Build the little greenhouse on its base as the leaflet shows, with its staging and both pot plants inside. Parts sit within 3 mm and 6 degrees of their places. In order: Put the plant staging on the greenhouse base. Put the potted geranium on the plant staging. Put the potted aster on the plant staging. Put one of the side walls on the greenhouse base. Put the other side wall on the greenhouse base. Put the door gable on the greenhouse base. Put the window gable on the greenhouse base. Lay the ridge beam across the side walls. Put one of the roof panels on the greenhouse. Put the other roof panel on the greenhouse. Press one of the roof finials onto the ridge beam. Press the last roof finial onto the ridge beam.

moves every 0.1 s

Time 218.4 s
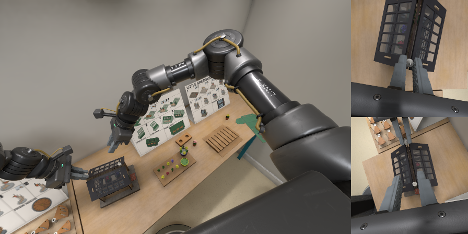C546 R437617321445580474457500590027e533538347 L407646306540590519543500410012e351550248 E480546

hold
hold
L501502499
L502505499
hold
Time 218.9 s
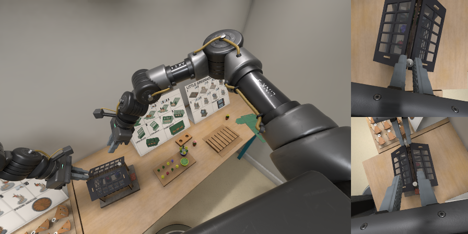C546 R436617321445580474457500590027e533538347 L408646306539590519543500410012e351550248 E480546

L501502499
hold
hold
L500500500
L500500501
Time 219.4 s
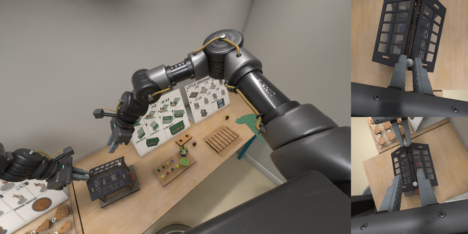C546 R436617321445580474457500590027e533538347 L408647306539590519543500410012e351551249 E480546

L499500502
hold
hold
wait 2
L501500499
L501504499
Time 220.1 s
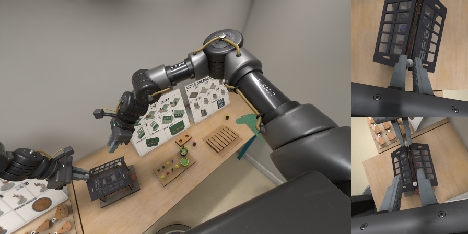C546 R436617321445580474457500590027e533538347 L408647306539590519543500410012e351551249 E480546

L501507499
L500506500
hold
hold
hold
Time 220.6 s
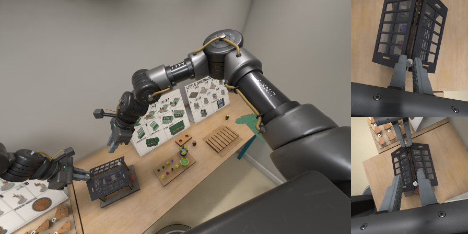C546 R436617321445580474457500590027e533538347 L407648306540590520543501410012e350552249 E480546

L500501500
L501499500500500500500
L500498500
L499498501
hold
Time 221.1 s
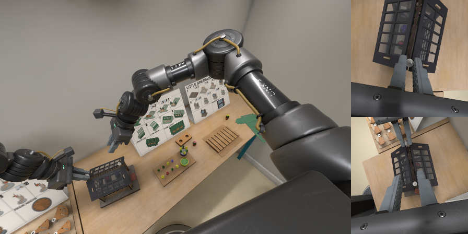C546 R436616321445580474457500590027e533538347 L407647306540590520543500410012e351552249 E480546

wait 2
L500499499
L500500498
L500502498
L500505499
hold
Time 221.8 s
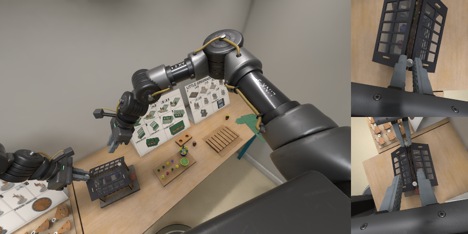C546 R436616321445580474457500590027e533538347 L407648306540590520543501410012e350552248 E480546

hold
hold
hold
hold
L500502500
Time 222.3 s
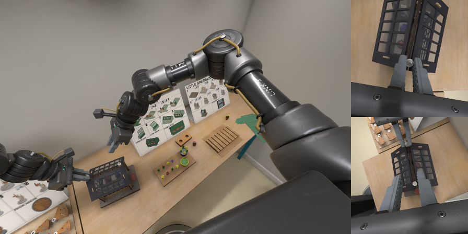C546 R436617321445580474457500590027e533538347 L407649306540590520543501410012e351552248 E480546

L500505500
L500506499
L500506499
hold
L500504498
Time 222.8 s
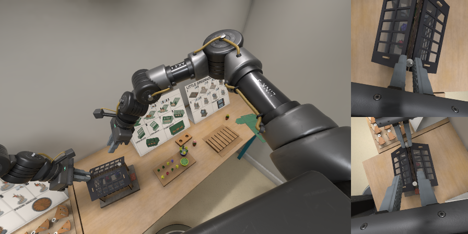C546 R436616321445580474457500590027e533538347 L407650306540589520543501410012e350554249 E480546

hold
hold
hold
L500502499499500500514
L500500499
hold
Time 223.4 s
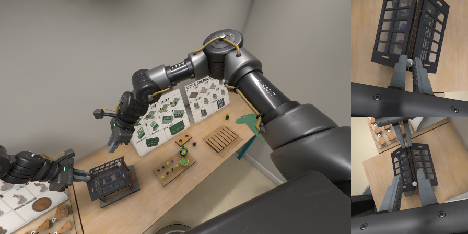C546 R436617321445580474457500590027e533538347 L407650306540589520544501410012e350553248 E480546

hold
hold
hold
hold
L500499500
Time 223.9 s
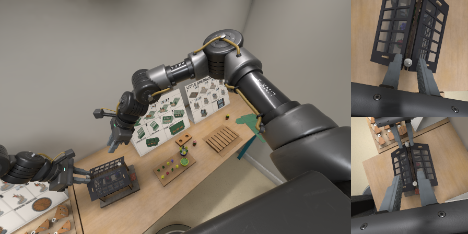C546 R436616321445580474457500590027e533538347 L407650306540590520543500410026e350553248 E480546

hold
hold
hold
L501484500
L503467497
